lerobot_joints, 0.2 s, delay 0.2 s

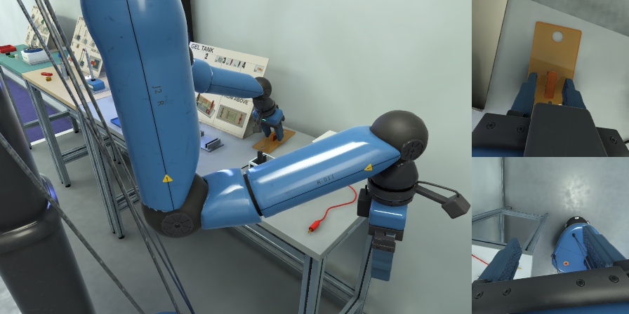R joints 26 -6 115 0 -103 -147, 385 -363 161, 10 -5 -99, -85 -52 -6, 94. L joints 3 30 39 -9 -44 21, 664 273 25, 40 13 -91, 33 -95 1, 42. Torso joints 830. Base. Camera -57 -587 619, 46 72 -52, 83 -55 -3
{"right_j1.pos": 25.8, "right_j2.pos": -5.5, "right_j3.pos": 115.4, "right_j4.pos": 0.0, "right_j5.pos": -103.2, "right_j6.pos": -147.3, "right_grip.pos": 100, "left_j1.pos": 3.2, "left_j2.pos": 29.9, "left_j3.pos": 38.6, "left_j4.pos": -9.1, "left_j5.pos": -44.5, "left_j6.pos": 21.1, "left_grip.pos": 44, "t1.pos": 830.3, "forward.pos": 0.0, "left.pos": 0.0, "turn_left.pos": 0.0}

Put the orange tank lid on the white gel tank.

{"right_j1.pos": 25.8, "right_j2.pos": -5.5, "right_j3.pos": 115.4, "right_j4.pos": 0.0, "right_j5.pos": -103.2, "right_j6.pos": -147.3, "right_grip.pos": 100, "left_j1.pos": 3.2, "left_j2.pos": 30.0, "left_j3.pos": 38.3, "left_j4.pos": -9.1, "left_j5.pos": -44.3, "left_j6.pos": 21.1, "left_grip.pos": 32, "t1.pos": 830.3, "forward.pos": 0.0, "left.pos": 0.1, "turn_left.pos": 0.0}
